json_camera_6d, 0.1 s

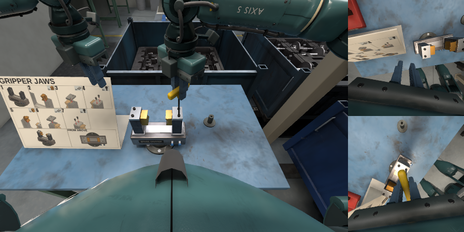R 15 -66 401, 0 64 77, 68 56 -47, 16. L -221 -100 407, 0 64 77, 91 31 -26, 18. Base. Head -1 51. Camera 565, 0 -63 -77
{"right": {"position": [0.015, -0.066, 0.401], "rotation": [0.730, -0.528, 0.433, 0.683, 0.561, -0.467], "gripper": 0.016}, "left": {"position": [-0.221, -0.100, 0.407], "rotation": [0.407, -0.705, 0.580, 0.913, 0.314, -0.260], "gripper": 0.018}, "base": [0.000, 0.000, 0.000], "head": [-0.011, 0.884]}

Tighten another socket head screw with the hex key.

{"right": {"position": [0.015, -0.066, 0.402], "rotation": [0.953, -0.235, 0.192, 0.303, 0.734, -0.608], "gripper": 0.000}, "left": {"position": [-0.221, -0.101, 0.407], "rotation": [0.408, -0.706, 0.580, 0.913, 0.314, -0.260], "gripper": 0.018}, "base": [0.000, 0.000, 0.000], "head": [-0.011, 0.883]}
